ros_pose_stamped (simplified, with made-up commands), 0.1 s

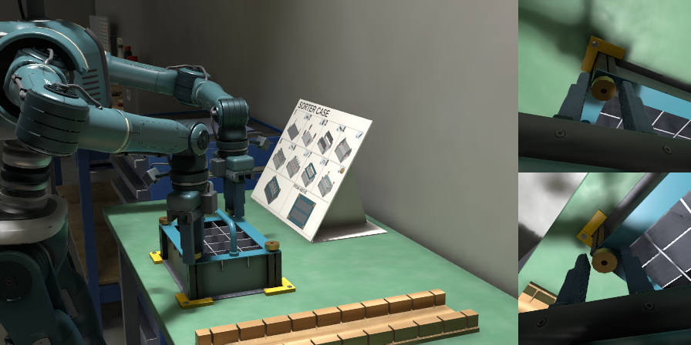R 308 -316 92, 0 0 -100, 42 91 0, 37. L 413 -53 93, 0 0 -100, 31 -95 0, 37. Base. Camera 247 -1567 529, 14 96 -23, 99 -15 -3
right_pose: {position: {x: 0.3076, y: -0.3163, z: 0.0921}, orientation: {x: 0.215, y: 0.977, z: -0.001, w: 0.002}}
right_gripper: {position: 0.0370}
left_pose: {position: {x: 0.4130, y: -0.0534, z: 0.0931}, orientation: {x: 0.987, y: 0.159, z: -0.002, w: 0.001}}
left_gripper: {position: 0.0368}
base: {forward: 0.0000, left: 0.0000, turn_left: 0.000}

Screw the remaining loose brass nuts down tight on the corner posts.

right_pose: {position: {x: 0.3074, y: -0.3165, z: 0.0922}, orientation: {x: 0.090, y: 0.996, z: 0.000, w: 0.002}}
right_gripper: {position: 0.0000}
left_pose: {position: {x: 0.4124, y: -0.0526, z: 0.0931}, orientation: {x: 0.960, y: 0.278, z: -0.002, w: 0.002}}
left_gripper: {position: 0.0000}
base: {forward: 0.0000, left: -0.0002, turn_left: 0.000}
